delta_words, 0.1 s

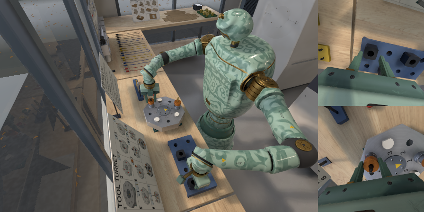R -70 698 710, 0 100 -1, 99 0 11, 41. L 136 719 230, 0 100 0, -28 0 96, 48. Base. Camera 1621, -2 73 69, 100 3 0

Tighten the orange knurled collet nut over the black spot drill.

R right 0 tipaway 0 close 37 B500500500
